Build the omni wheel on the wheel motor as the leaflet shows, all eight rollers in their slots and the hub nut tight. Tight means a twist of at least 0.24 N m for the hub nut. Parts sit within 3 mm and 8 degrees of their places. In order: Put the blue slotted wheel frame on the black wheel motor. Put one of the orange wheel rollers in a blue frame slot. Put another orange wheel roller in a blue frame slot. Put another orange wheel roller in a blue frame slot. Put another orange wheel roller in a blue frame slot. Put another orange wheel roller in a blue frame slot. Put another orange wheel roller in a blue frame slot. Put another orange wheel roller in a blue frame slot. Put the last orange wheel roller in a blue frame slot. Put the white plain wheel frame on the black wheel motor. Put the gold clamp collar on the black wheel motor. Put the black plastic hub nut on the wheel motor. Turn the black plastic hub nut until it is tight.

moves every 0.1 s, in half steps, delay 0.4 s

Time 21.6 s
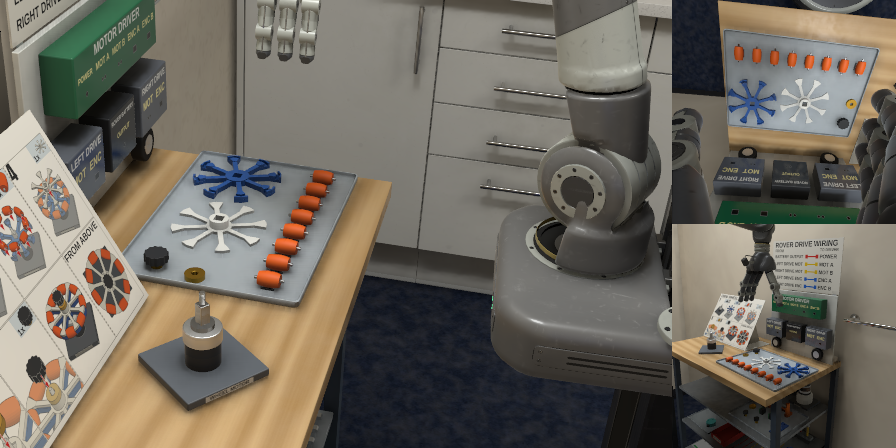C530 R492627612500600500483500401152t500408676i530590678m500590678r470590678e567548549

hold
Ri500503499r500503499
Ri500513494r500513494
Ri500520490r500520490
Ri500528483r500528483
Ri500522485r500522485
Ri500512490r500512490
Ri500506494r500506494
Ri500504496r500504496
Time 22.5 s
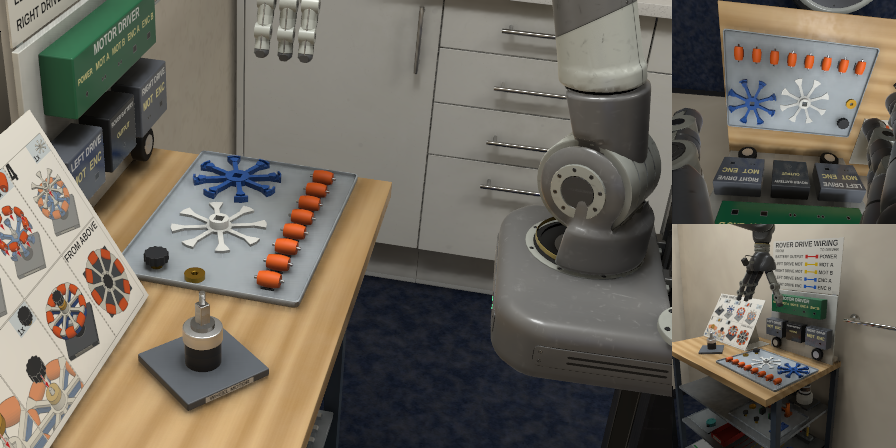C530 R492627612500600500483500401152t500408676i530610669m500590678r470610669e567548549

Rt500501500i500505495m500499500r500505495
R496510504t500509500m500491500
R490526512t500512500m500488500
R480552523500502500500t500511500m500489500
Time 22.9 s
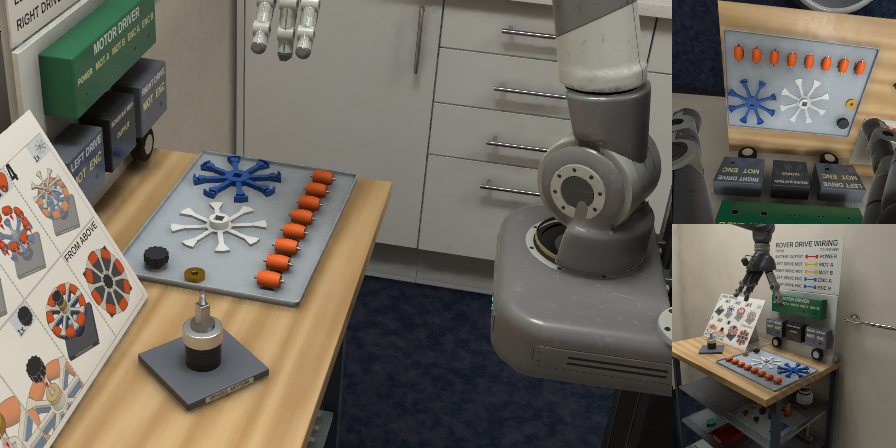C530 R492627612500600500483500401152t500407676i530619662m500590678r470619662e567548549

R469580536t500509499m500490499
R460600545500504500500t500508499m500489499
R456608546t500507500m500489500
R456612546501502502500t500506500m500488500
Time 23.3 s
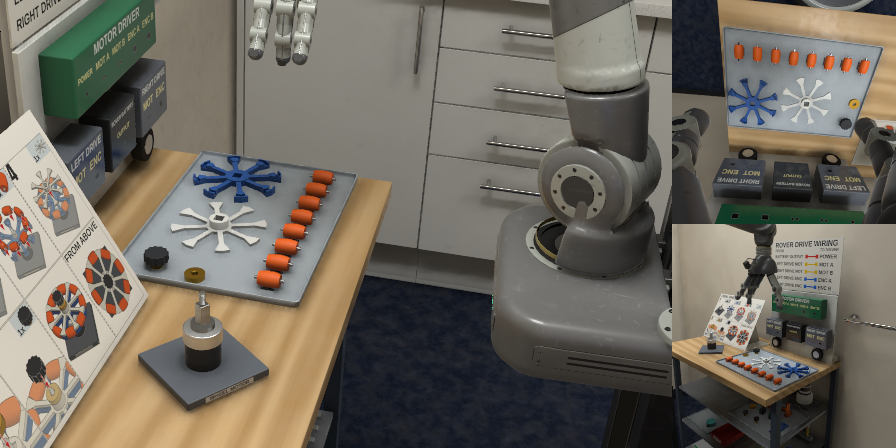C530 R490633615500600500483500401137t500418676i530619662m500578679r470619662e563549551

R457612548503504501500t500507500m500487500
R458612550504504503500t500508500m500488500
R457612548502504504500t500508500m500488500
R462604541t500509500m500488500
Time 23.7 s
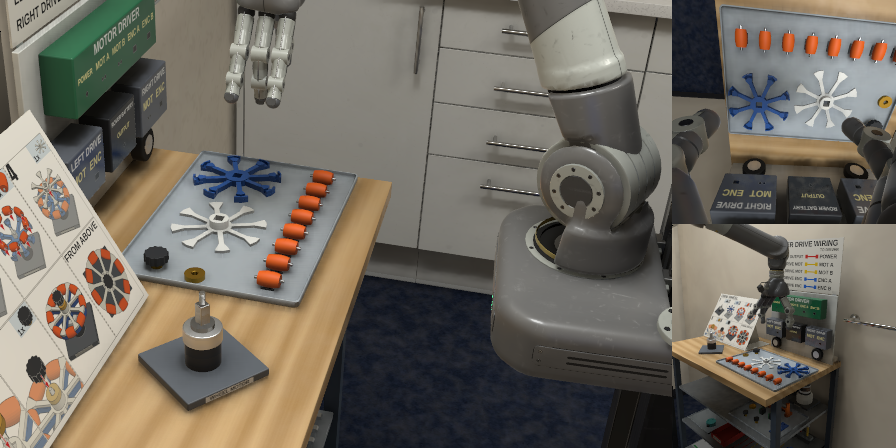C530 R480657625501600499480499402116t500426676i530619662m500565678r470619662e549557563

R469596533t500509500m500488500
R481574520t500510500m500488500
R492548511503502501500t500510500m500488500
R497524504t500510500m500490500
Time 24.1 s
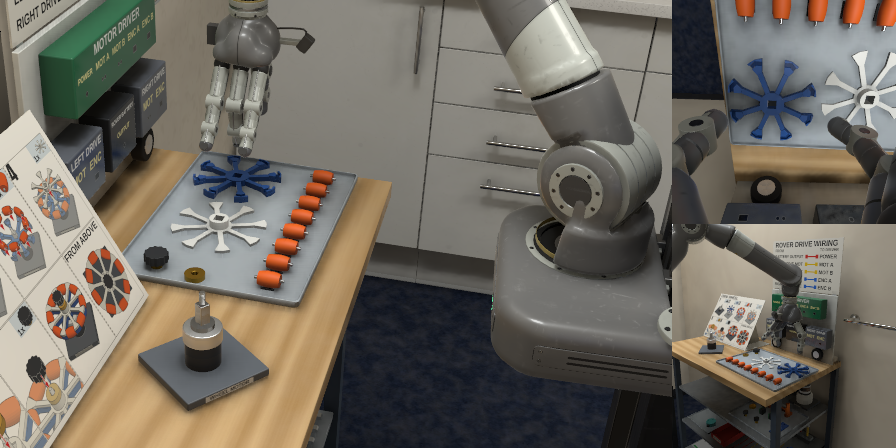C530 R471681635501600499478499403092t500435676i530619662m500550678r470619662e536570575

R500508500501500502500t500509500m500495500
Rt500511500m500496500
Rt500512500m500498500
Rt500512500
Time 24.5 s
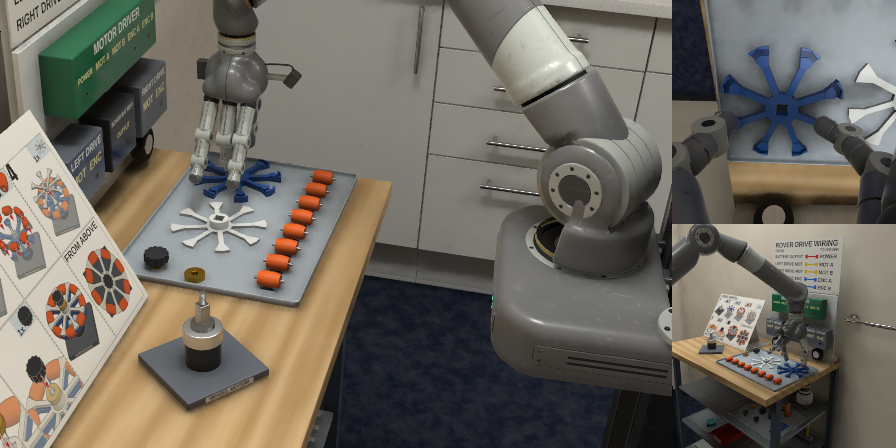C530 R468693638501600500477500403071t500444676i530619662m500538678r470619662e531576579

Rt500501500m500498500
Rt500505499i500504497m500490498r500504497
Rt500505499i500505495m500501500r500505495
Rt500507499i500504496m500495499r500504496
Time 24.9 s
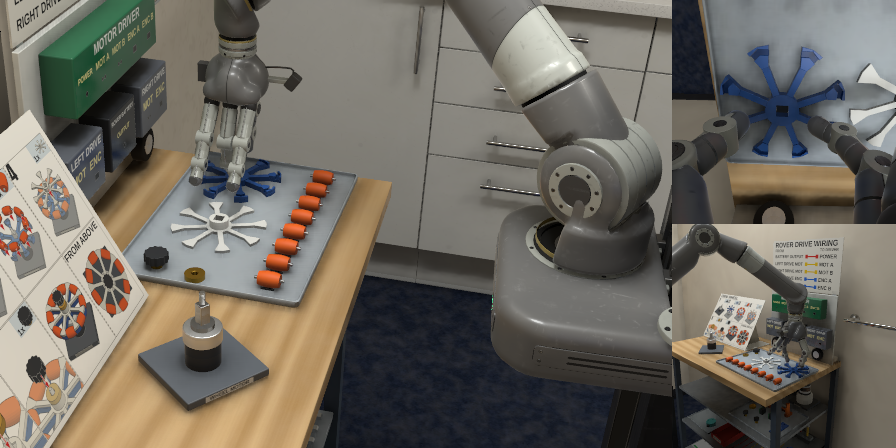C530 R468694638500600500477500403052t500458676i530619662m500533678r470619662e531576579

R500504500t500504500i500503497m500505501r500503497
R498510501
R498520501
R500526500
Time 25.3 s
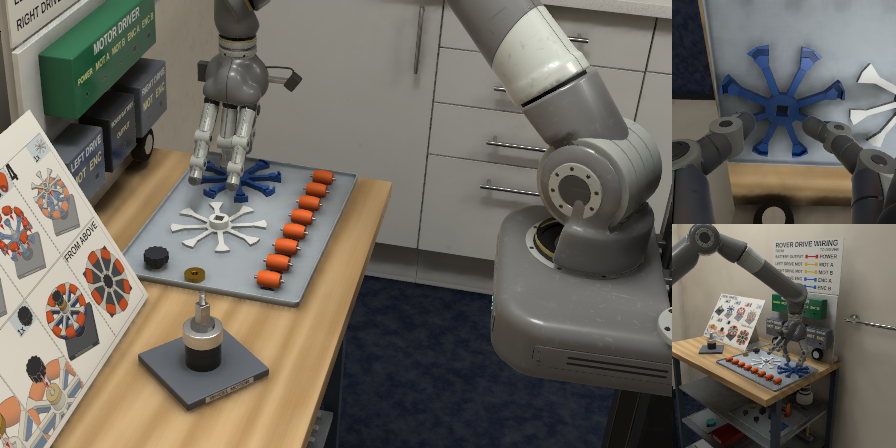C530 R469694638500600500477500403044t500463676i530622659m500530677r470622659e531576579

R500526500
R500518500501500502500
R500510500
hold
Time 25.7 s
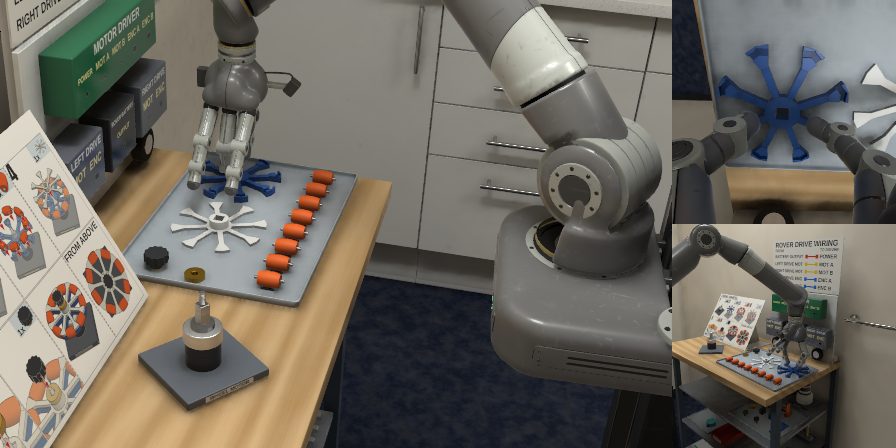C530 R468698638501600500477500403045t500464676i530624657m500532678r470624657e530578580

hold
Rt500501500m500499500
Rt500505500m500495500
hold
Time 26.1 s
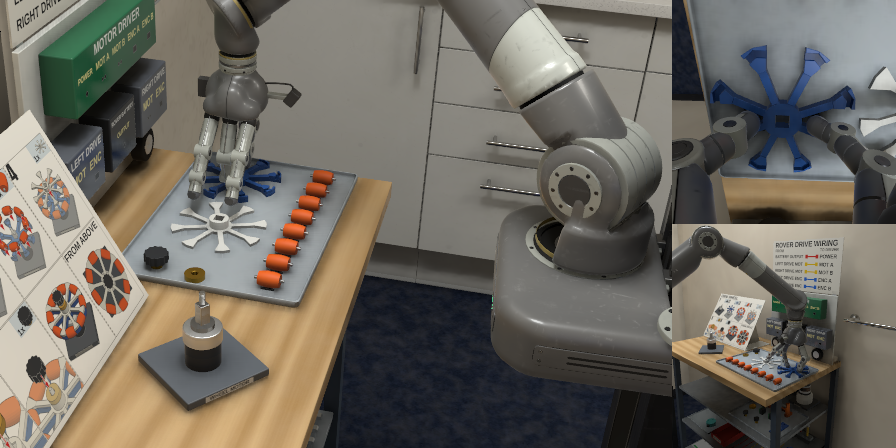C530 R468700639500600500477500403045t500464676i530624657m500533678r470624657e529579581

Rt500505500m500495500
Rt500505500m500495500
Rt500505500m500495500
Rt500505500m500495500
Rt500501500m500499500
Rt500504498i500498502m500492497r500498502
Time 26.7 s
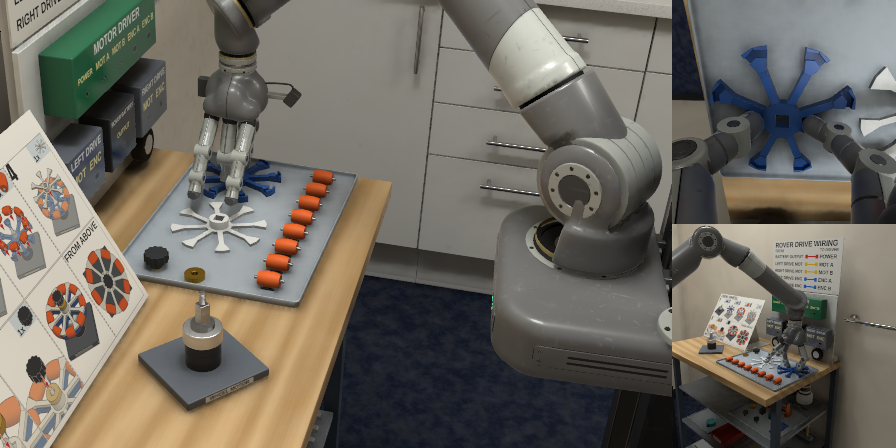C530 R468700639500600500477500403035t500469676i530624657m500528678r470624657e530579581

Rt500505498i500494505r500494505
Rt500506498i500493506m500491497r500493506
R500496500t500505499i500493506r500493506
R500490500i500494505r500494505
R500472500
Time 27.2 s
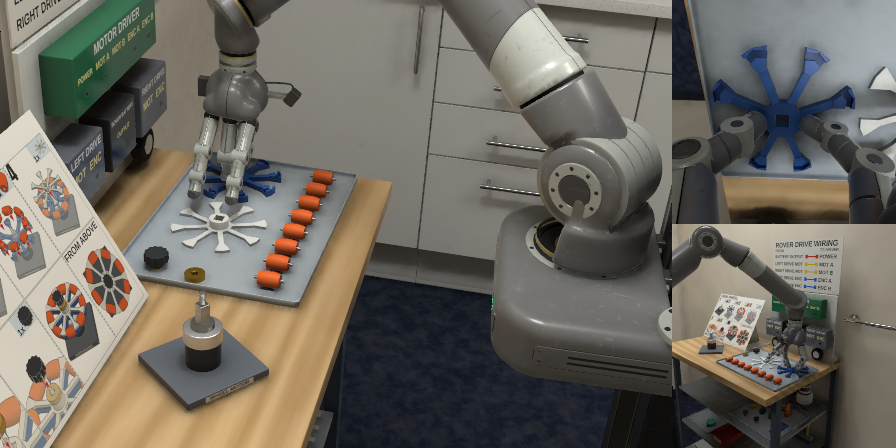C530 R468700638500600500477500403031t500471676i530624658m500525678r470624658e530579581

R501448497i500498501r500498501
R500434478500504500500
R499432449500508500500i500499500r500499500
R498438419500512500500i500498501r500498501
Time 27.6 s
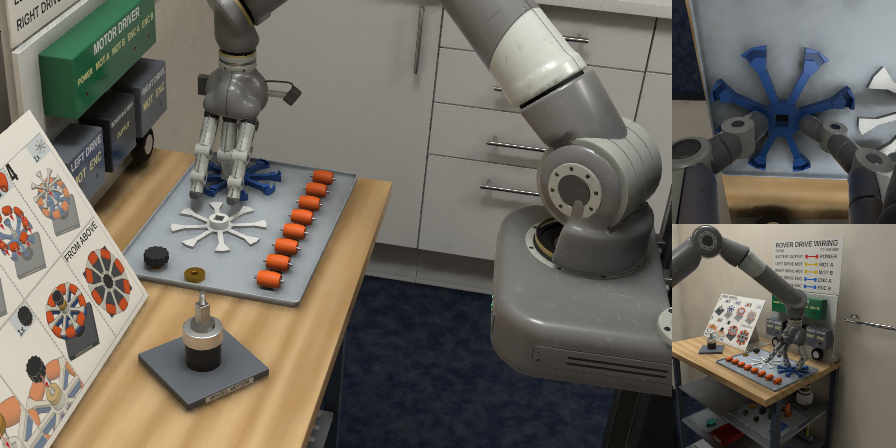C530 R468697638500600500477500403029t500472676i530615665m500525678r470615665e530577580

R498446392499516498500
R498452378499518498500
R499456376499520498500e529456423
R500456373499520498500
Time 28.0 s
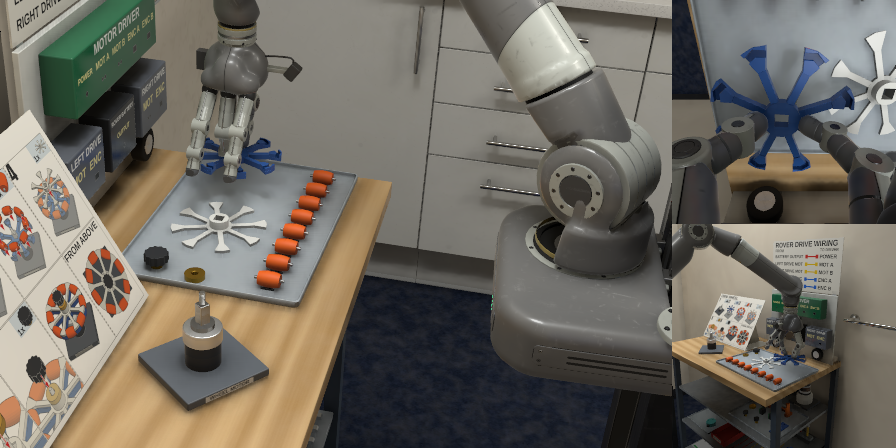C530 R468685631499600500473500404029t500472676i530613666m500525678r470613666e534571575

R497456372499520498500
R498464374499520498500
R499474371497518499500
R498486369497518499500
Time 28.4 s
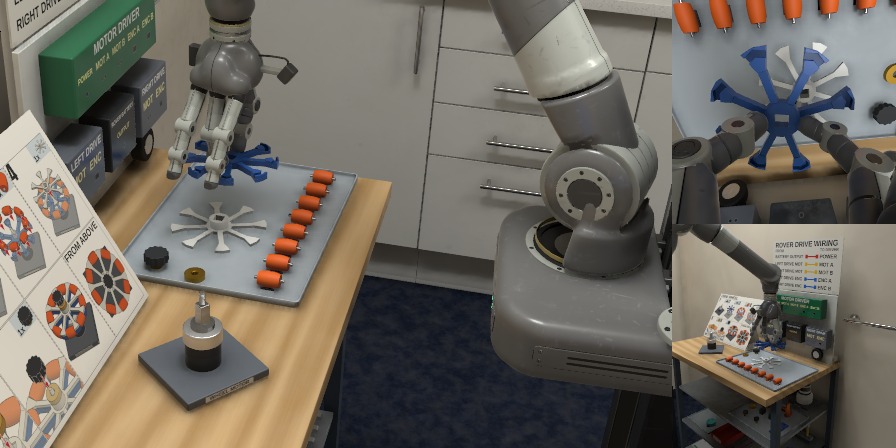C530 R468673600500600501457500410029t500472676i530612666m500525678r470612666e543557554

R499494367500520500500
R499498367500520500500
R500498369497520499500
R498500369497520499500
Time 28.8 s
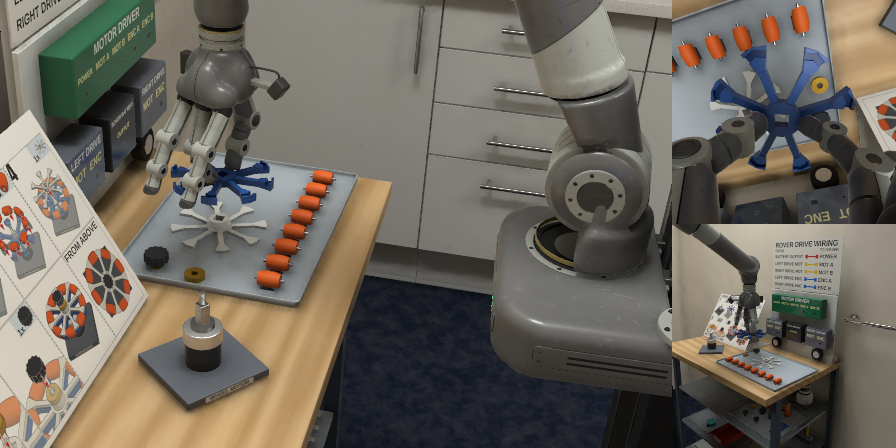C530 R468667571500600500444500417029t500472676i530612666m500525678r470612666e551552543

R498500369498520501500
R498500374498518501500
R500504386499516498500
R499508418499512498500
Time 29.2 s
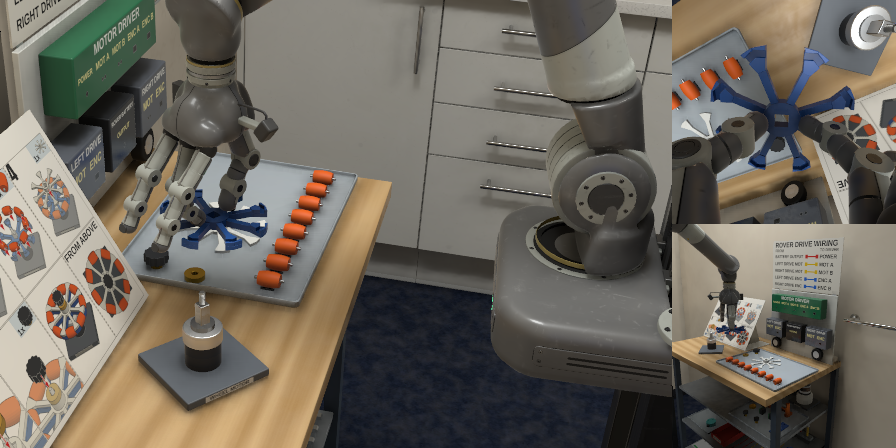C530 R467667545500600501433500426029t500472676i530612666m500525678r470612666e553550537

R498508452498508501500
R501504479
R502502495
hold
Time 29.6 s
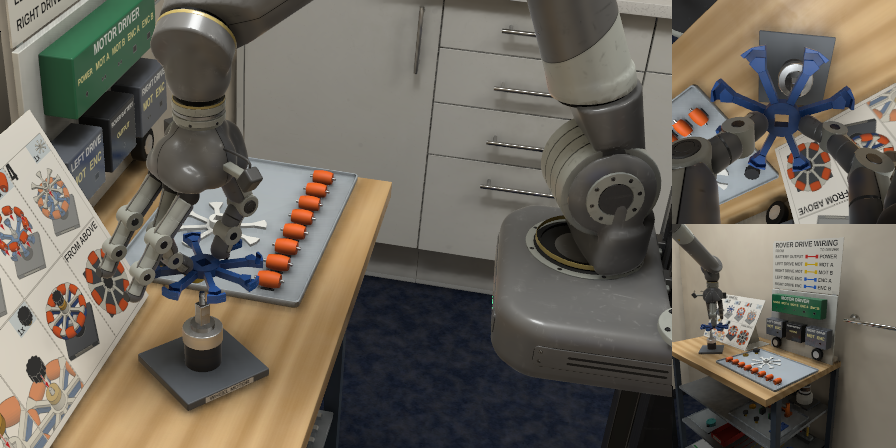C530 R467668517501600501423501437029t500472676i530612666m500525678r470612666e552551529

hold
hold
hold
hold
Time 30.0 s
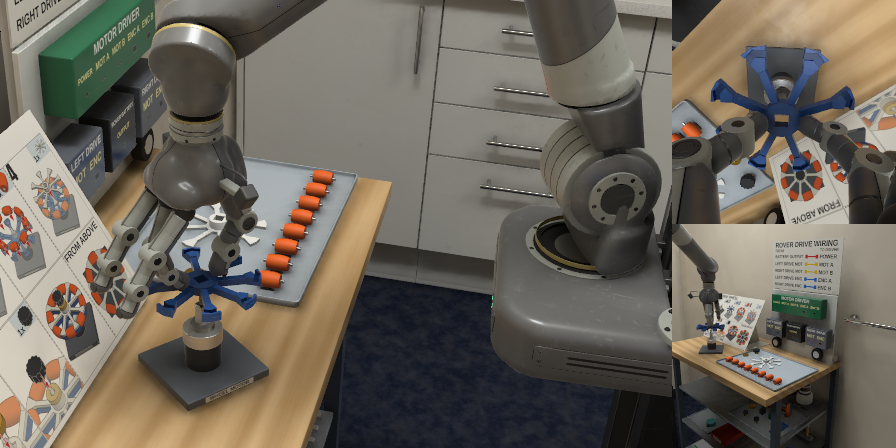C530 R467669514500600500422500438029t500472676i530612666m500525678r470612666e552551529

R500500500
R500504500504500498500
R500508500504500496500
R500510500
R500508500
R502508499
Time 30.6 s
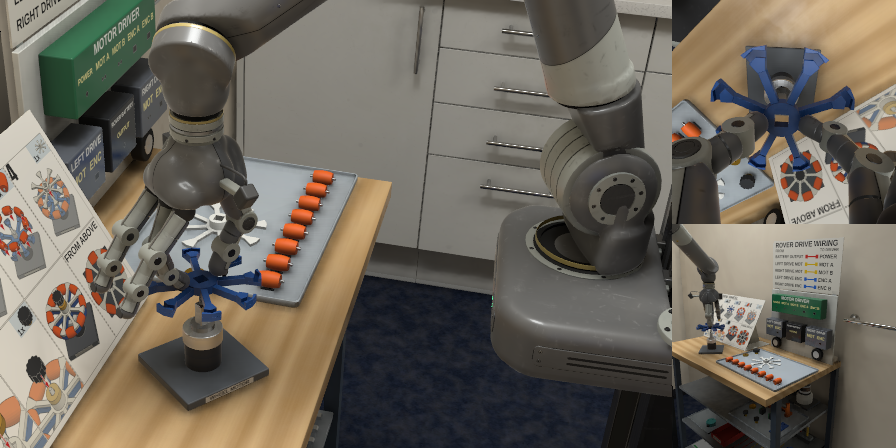C530 R467669514500600500422500438029t500472676i530612666m500525678r470612666e551551528

R502510499
R500510500
R500508500
R500510500
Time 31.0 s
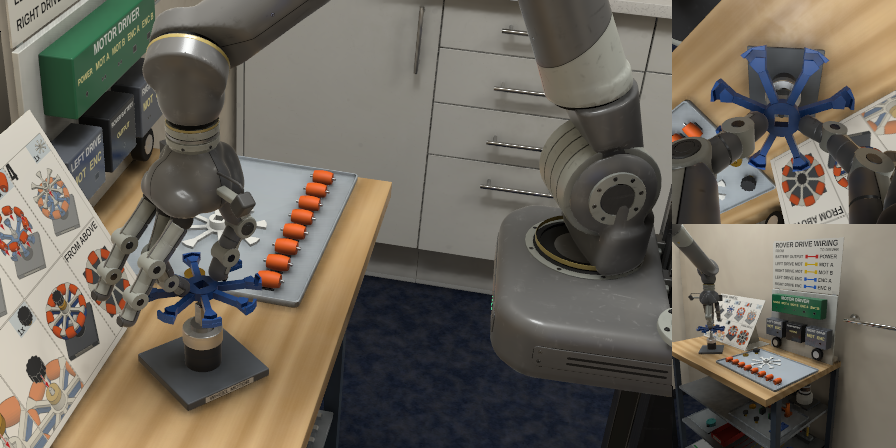C530 R467672514502600502422503438029t500472676i530612666m500525678r470612666e549552528

R500510500
R501508502
R501508502
R500510500
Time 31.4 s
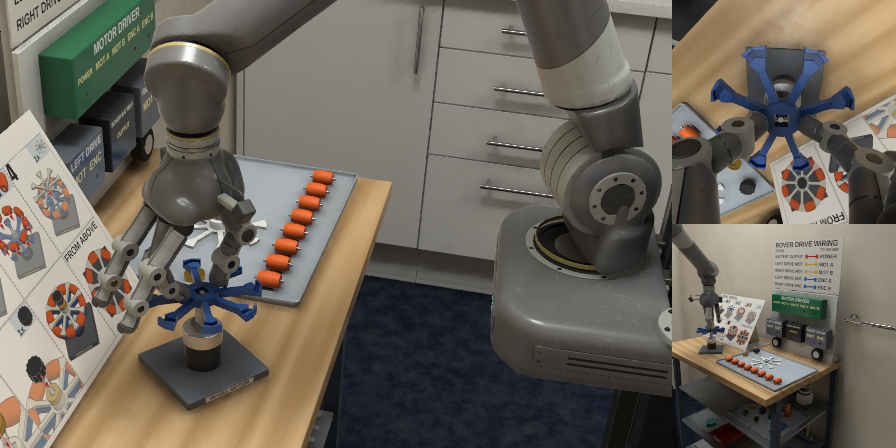C530 R467674514502600502422503438029t500472676i530612666m500525678r470612666e548552528

R500510500
R500508500
R500508500
R500510500
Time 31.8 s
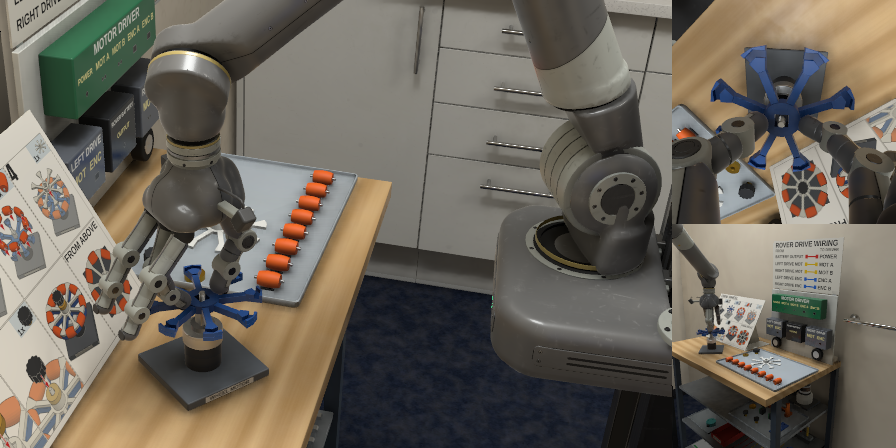C530 R467676514502600502422503438029t500472676i530612666m500525678r470612666e547553528

R500510500
R500510500
R500510500
R500508500
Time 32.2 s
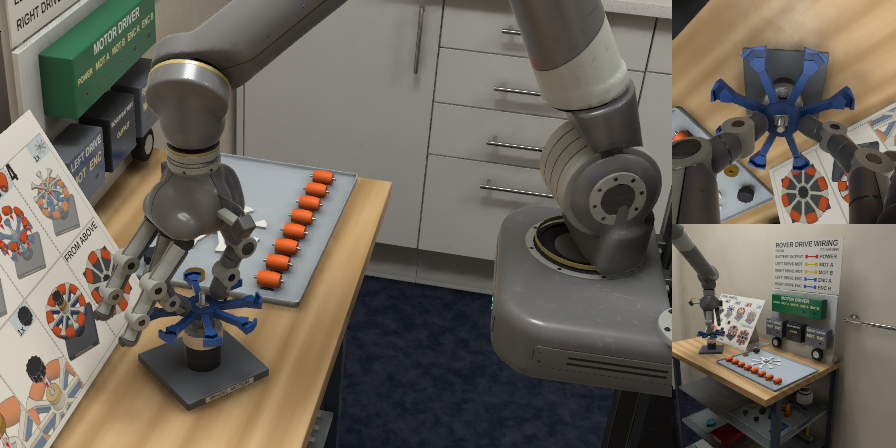C530 R467678514502600502422503438029t500472676i530612666m500525678r470612666e546553527

R500506500
R500504500
hold
hold
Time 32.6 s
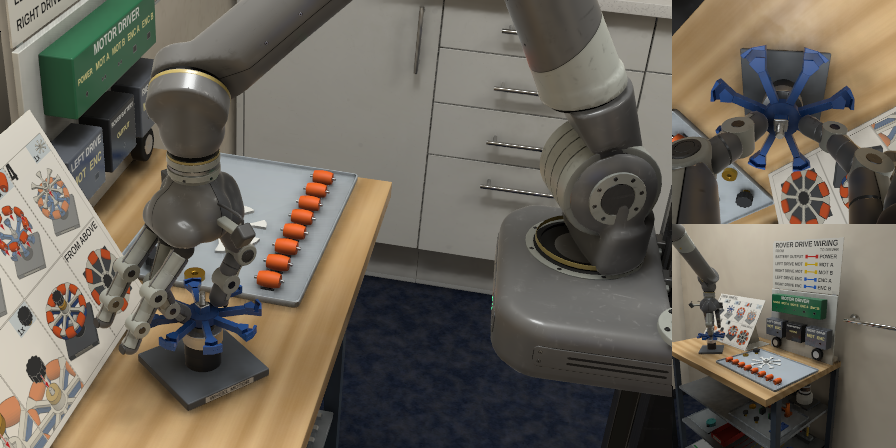C530 R467681514502600502422503438029t500472676i530612666m500525678r470612666e544554527

hold
R500500500t500504499i500501499m500494498r500501499
Rt500501499i500506496m500498499r500506496
Rt500498500i500510493m500503500r500510493
Rt500497500i500511491m500505500r500511491
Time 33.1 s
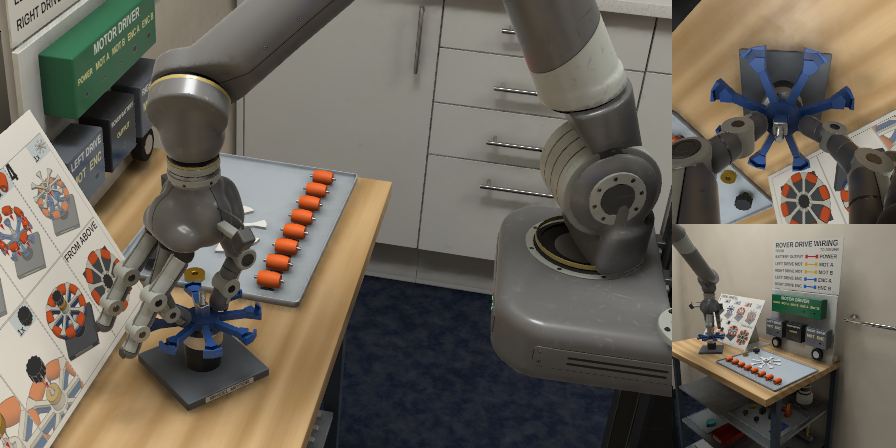C530 R467682514502600502422503438029t500472676i530612666m500524678r470612666e544554527

Rt500497500i500507494r500507494
Rt500497500
Rt500499500m500501500
hold
R501494502
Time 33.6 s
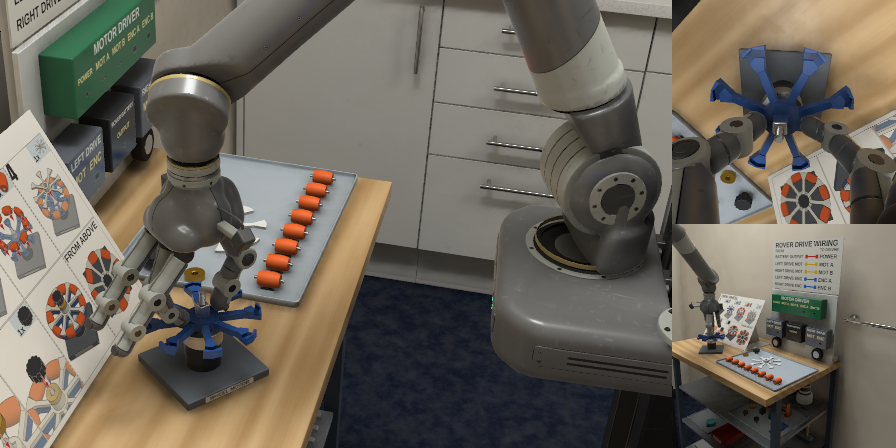C530 R467682514502600502422503438034t500470676i530622659m500527678r470622659e544554527

R501488502
R501470502
R501450502
R506444517500496500500
R512448543500492500500
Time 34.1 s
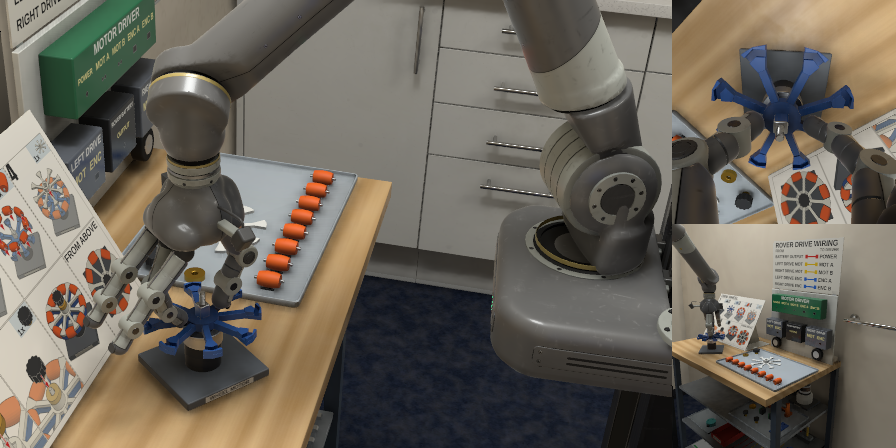C530 R467681514502600502422503438037t500469676i530624657m500529678r470624657e545554527

R522464576500490500500
R531482603498486501500
R536496618498482501500
R537502624498482501500
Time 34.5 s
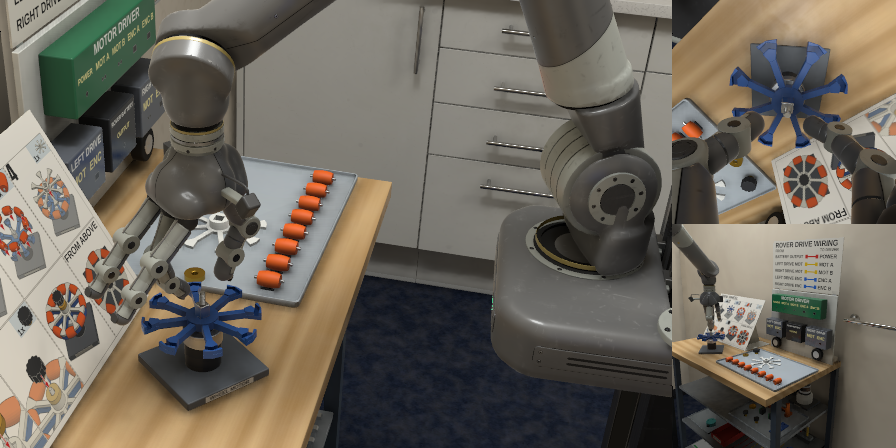C530 R469670519501600502424502435037t500469676i530624657m500529678r470624657e552551530

R537508624498482501500
R535516625498482501500
R535520625498482501500
R537522624498482501500
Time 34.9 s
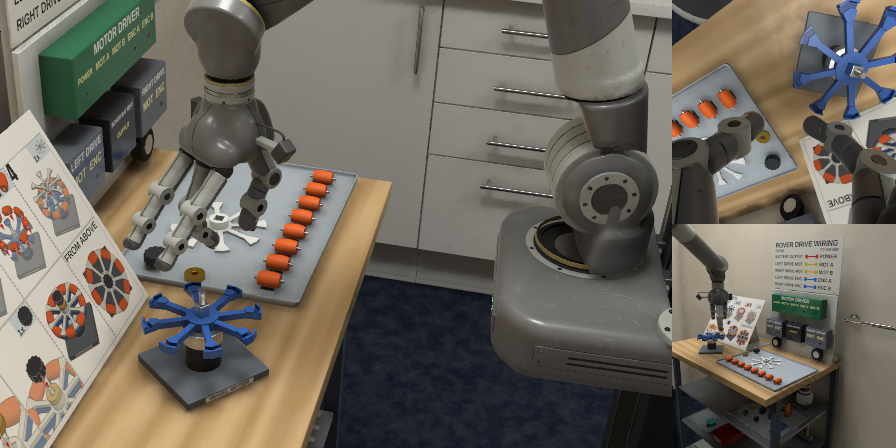C530 R476668544500600500433500426037t500469676i530624657m500529678r470624657e561548536

R538524622498482501500
R538526622498482501500
R537524624499480503500
R535524625499482503500
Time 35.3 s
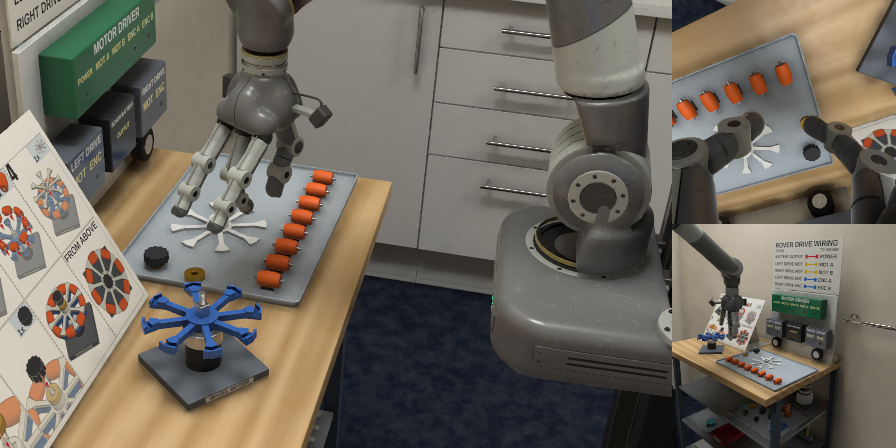C530 R484672572498600498444497417037t500469676i530624657m500529678r470624657e561548542

R536524623498482501500
R536524623500482500500e468524556
R536524623498482501500e470528562
R535526621498482501500
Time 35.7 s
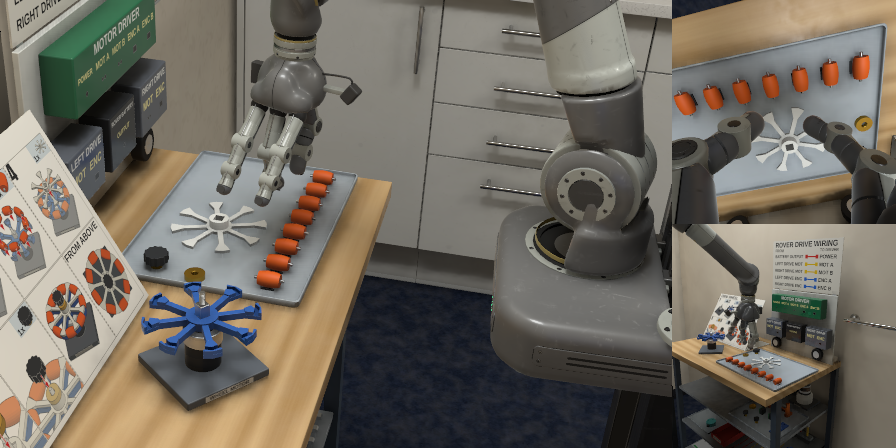C530 R491677596497600495456495411037t500469676i530624657m500529678r470624657e558550549

R532532609500484500500
R526538583501488502500
R517536552501492502500
R507530523
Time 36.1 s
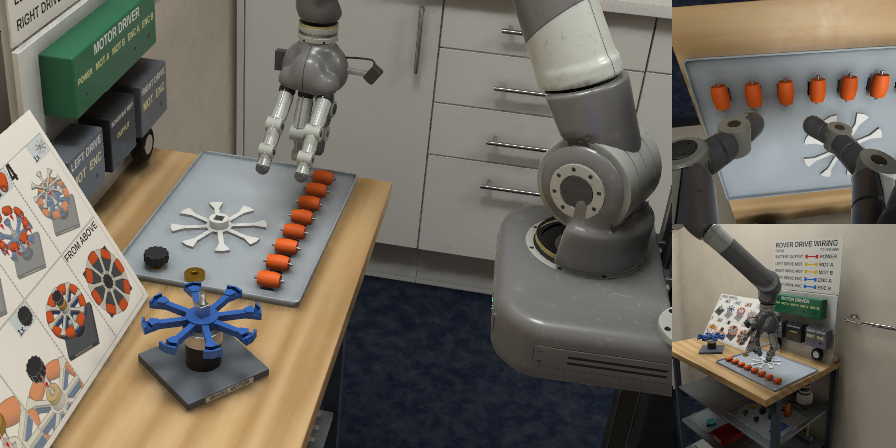C530 R499682624498600492469492405037t500469676i530624657m500529678r470624657e551556563

R498518505
R497506499
hold
hold
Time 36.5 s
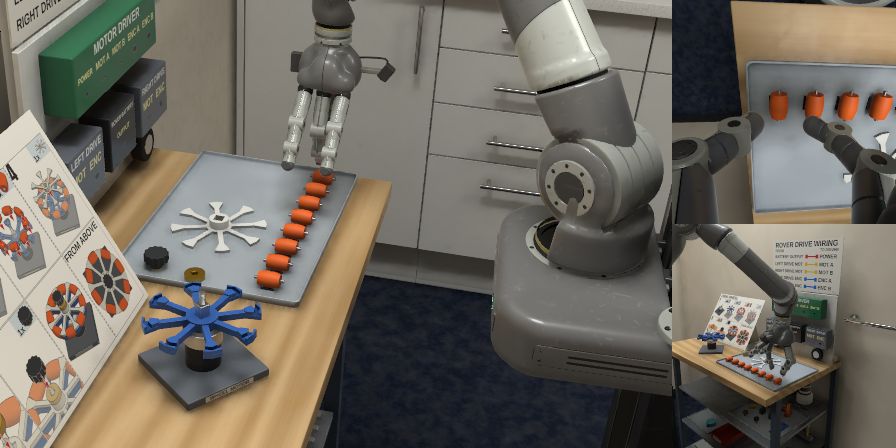C530 R505691641498600491477491403037t500469676i530624657m500529678r470624657e547564578

hold
R500510500t500504500m500496500
R501520502t500503499i500499501m500496499r500499501
R501528502t500503500i500501500m500497500r500501500
R502532499t500502499i500499501m500496499r500499501
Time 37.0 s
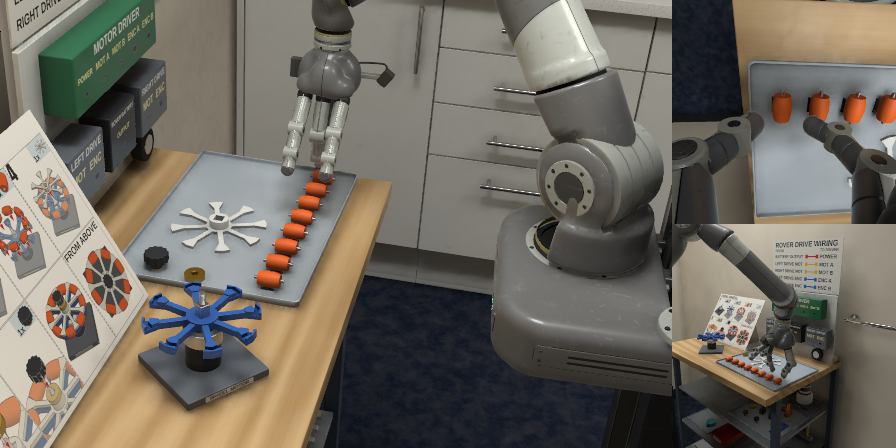C530 R504692641498600492477492403037t500469676i530624657m500529678r470624657e547565578

R501528497t500506498i500495505m500490497r500494505
R500520500t500501500i500499500m500499500r500499500
R500510500t500504500i500500499m500494499r500501499
Rt500498501i500504497m500502501r500507494
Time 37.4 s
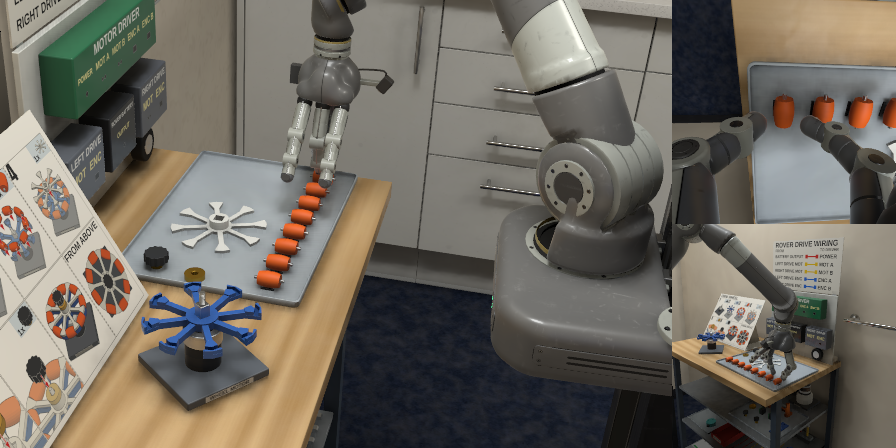C530 R504697641498600492477491403031t500471675i530625656m500526678r470625656e545567580

Rt500499501m500504501r500505496
Rm500506502r500505496
Rm500504502r500503497
Rt500503501m500497501
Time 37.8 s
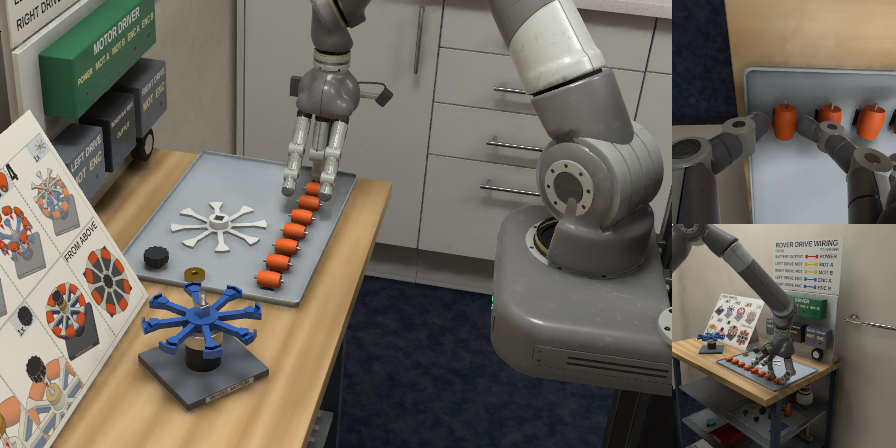C530 R504700641498600492477491403022t500475675i530622659m500520676r470618663e544568581

Rt500504500m500495500
Rt500505500m500494500
Rt500505500m500494500
Rt500505500m500499500
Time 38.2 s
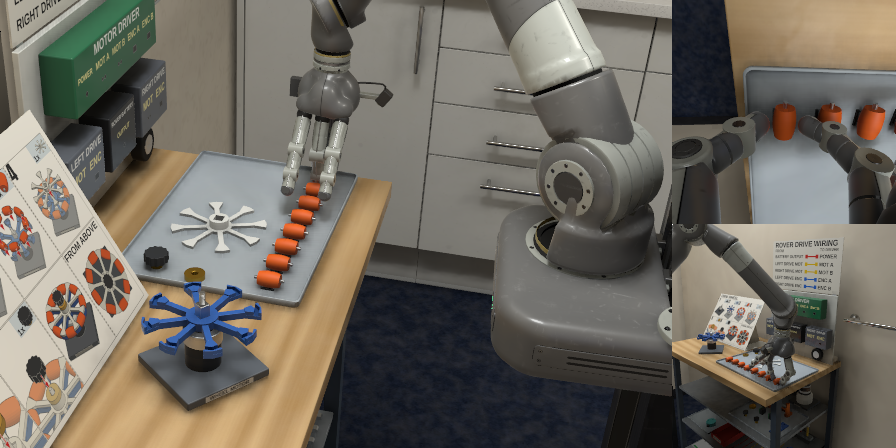C530 R504700641498600492477492403028t500473676i530624657m500524678r470622659e544568581

Rt500502499m500495498r500503497
Rt500505497i500495504m500488495r500500499
Rt500509496i500493506m500481492r500496503
Rt500511496i500493506r500493505
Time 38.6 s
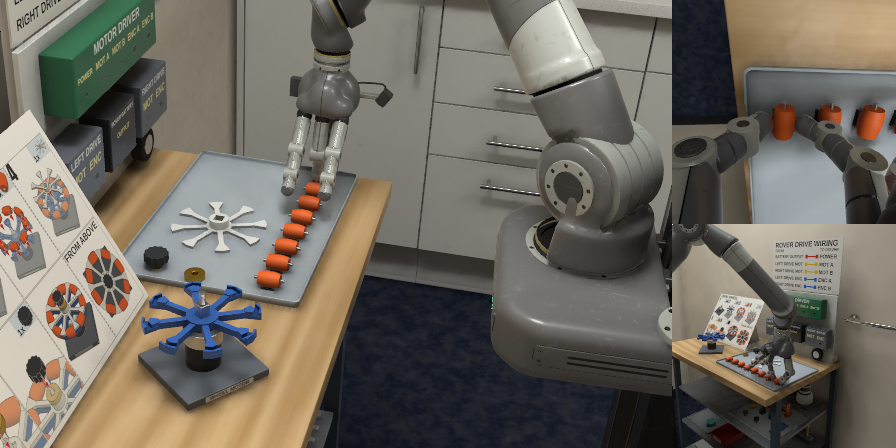C530 R504700641498600492477492403019t500478676i530624657m500520679r470621660e544568581

R500492500i500492506r500494504
R500482500i500492506m500484494r500496503
R499462498500498500500i500492506
R496442491i500492505r500501499
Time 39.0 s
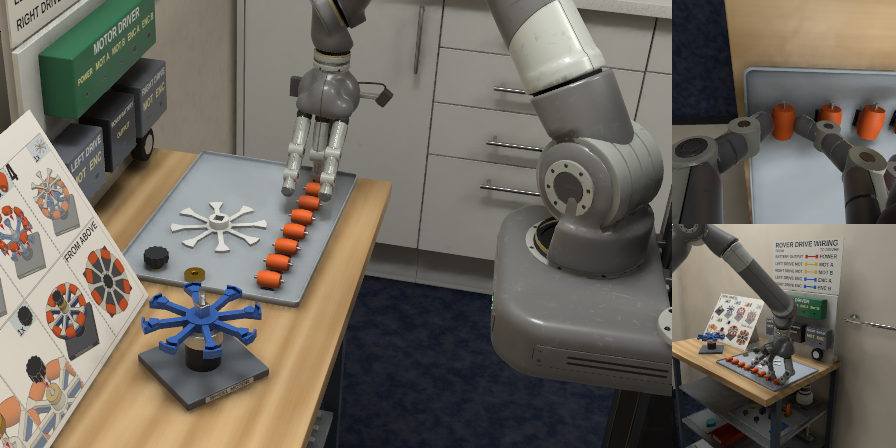C530 R504700641498600492477492403016t500478675i530620661m500518678r470615665e544568581

R487434469498494501500i500492505
R477436440497486499500i500493504
R464444413499480498500i500493504
R454452393499476498500
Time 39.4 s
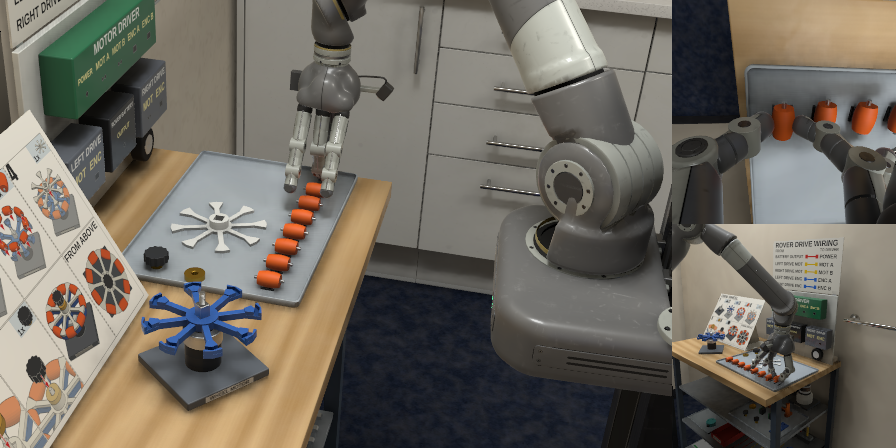C530 R504696641498600492478492403016t500478675i530612667m500518678r470607671e546566579

R451456384497472499500i500495502
R451456384497472499500
R450458382497474499500i500497501r500505497
R448460381496474500500i500496502
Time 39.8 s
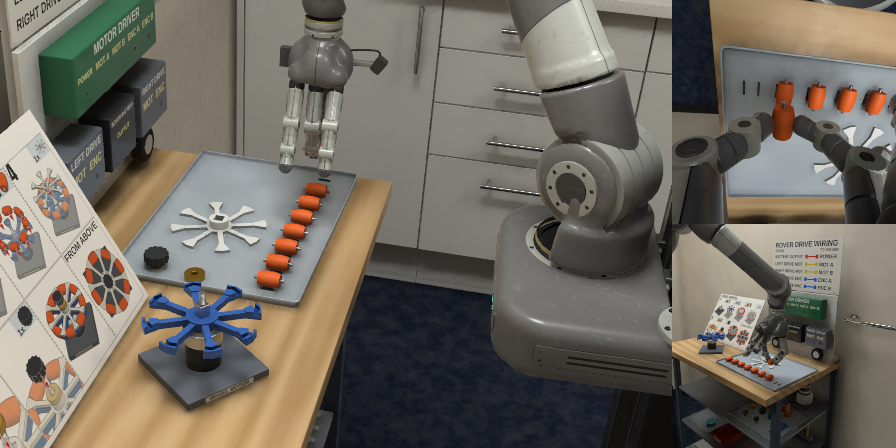C530 R498681625499600491489491401016t500478675i530602673m500518678r470603673e551556565

R450470382496472500500
R450482382497472499500
R447492379497472499500
R448498376497472499500e479504470
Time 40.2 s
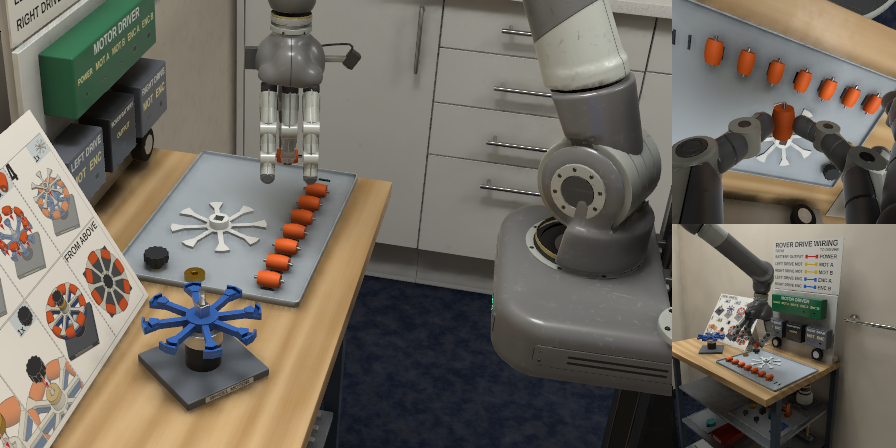C530 R489672602501600491508491401016t500478675i530598675m500518678r470603673e555552556

R449500378497472499500
R448500376497472499500
R449500378497472499500
R450502380496472500500
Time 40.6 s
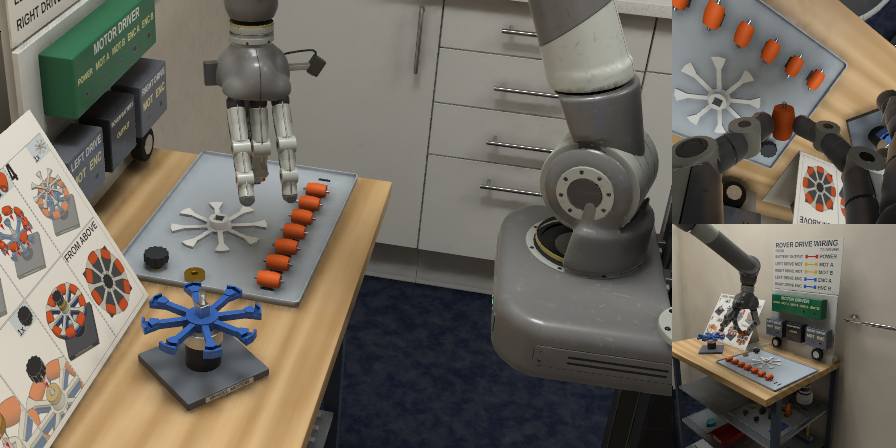C530 R477667575503599489529489405016t500478675i530594677m500518678r470608671e555551549

R457510394496476502500
R465522417498482501500
R480536450498490501500
R489546478498494501500
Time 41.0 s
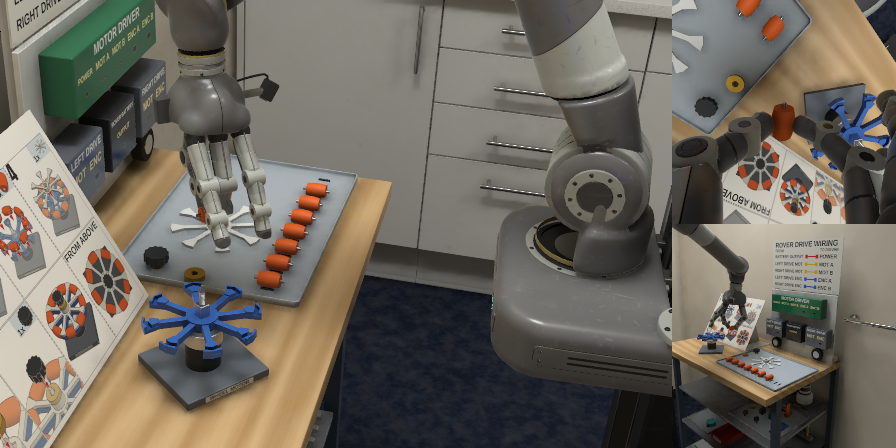C530 R464667544507599489552487415016t500478675i530594677m500518678r470608670e545554542

R497540495
R500526500
R501512502
hold
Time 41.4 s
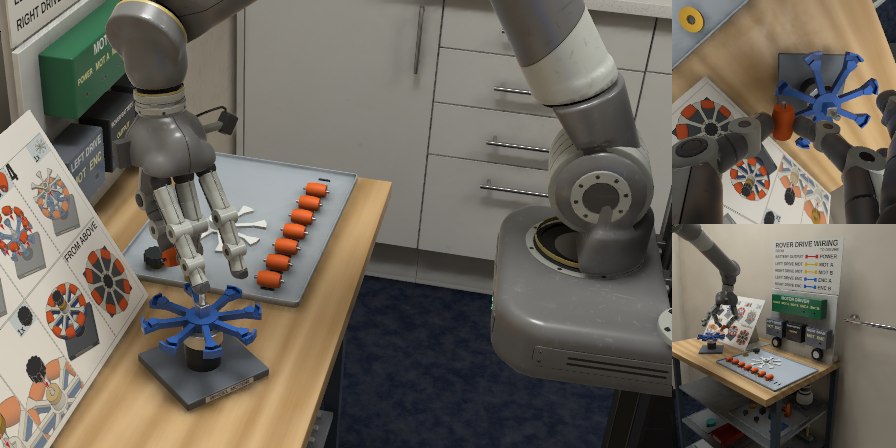C530 R458674528509599490561486422016t500478675i530594677m500518678r470608670e537558540

hold
hold
hold
hold
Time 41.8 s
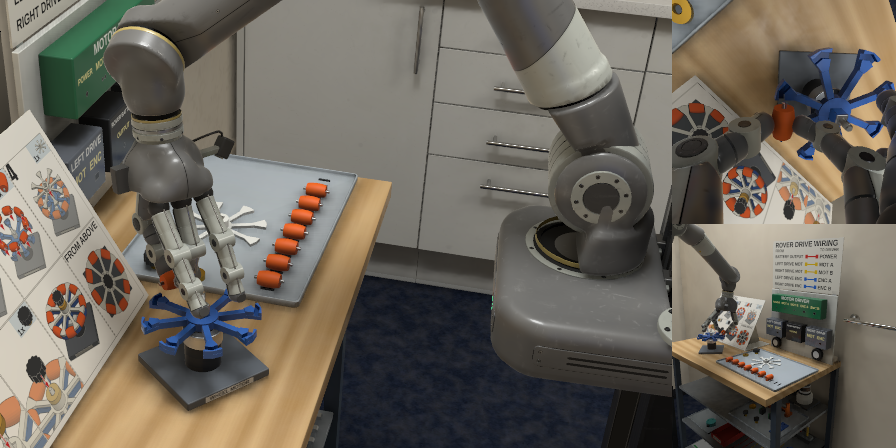C530 R458679527509599489562486423016t500478675i530594677m500518678r470608670e536559540

hold
R500504500
R499510498500498500500
R499516498
R500518500
R502516499
R500512500
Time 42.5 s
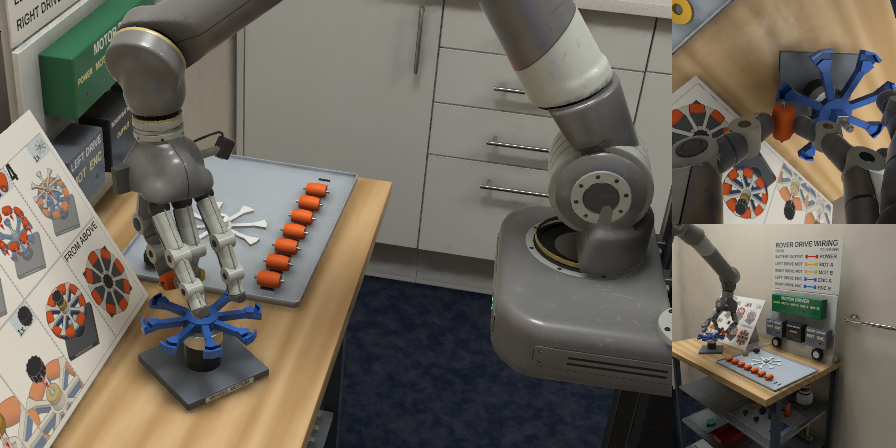C530 R458679528509599489562486423016t500478675i530594677m500518678r470608670e535559541

hold
hold
hold
hold
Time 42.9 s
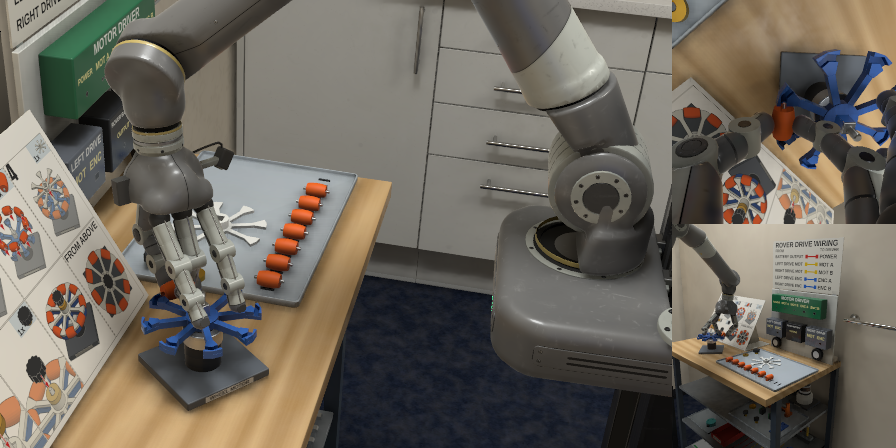C530 R458683527509599489562486423016t500478675i530594677m500518678r470608670e534560541

hold
Rt500506498m500492497
Rt500501500m500499500
Rt500498500m500501500
Rt500497500m500502500
Rt500496500m500503500
hold
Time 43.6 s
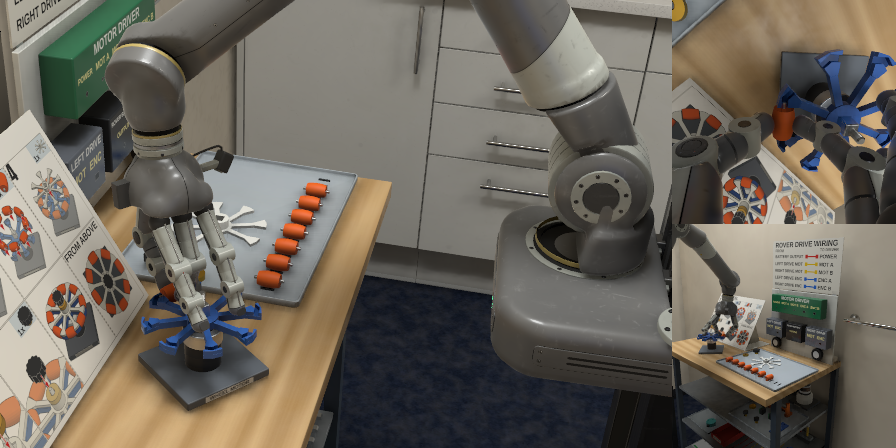C530 R458684527509599489563486423016t500478675i530594677m500518678r470608670e534560541

Ri500506497m500503500r500503498
Ri500517491m500503500r500508494
Ri500523486r500511492
Ri500521486r500508494
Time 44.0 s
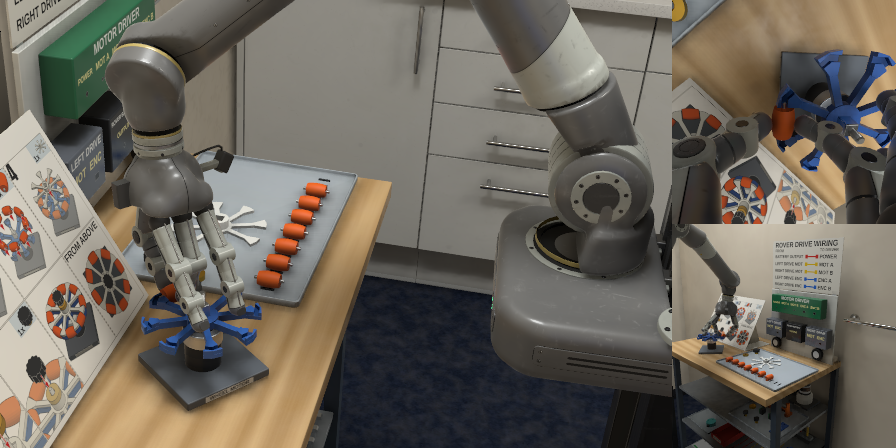C530 R458684527509599489562486423023t500475676i530594677m500521678r470608670e534560541

Ri500514490r500506495
Rt500499500i500508493r500505496
R500496500i500505496r500505496
R502490499
